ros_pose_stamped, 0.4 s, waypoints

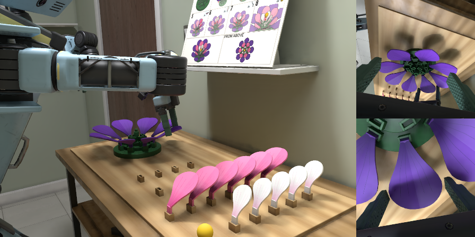R 541 -105 93, 13 -14 -98, 70 71 -1, 93. L 401 203 225, 2 -44 -90, 100 8 -2, 110. Base. Camera 4 -1014 351, 52 83 -21, 84 -53 -4
right_pose: {position: {x: 0.5414, y: -0.1047, z: 0.0932}, orientation: {x: 0.379, y: 0.920, z: -0.039, w: 0.087}}
right_gripper: {position: 0.0926}
left_pose: {position: {x: 0.4007, y: 0.2030, z: 0.2251}, orientation: {x: 0.658, y: 0.717, z: -0.161, w: 0.162}}
left_gripper: {position: 0.1100}
base: {forward: 0.0000, left: 0.0000, turn_left: 0.000}

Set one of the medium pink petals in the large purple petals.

right_pose: {position: {x: 0.5414, y: -0.1047, z: 0.1042}, orientation: {x: 0.379, y: 0.920, z: -0.039, w: 0.087}}
right_gripper: {position: 0.0922}
left_pose: {position: {x: 0.4008, y: 0.2027, z: 0.2251}, orientation: {x: 0.658, y: 0.717, z: -0.161, w: 0.162}}
base: {forward: -0.0003, left: -0.0004, turn_left: 0.000}
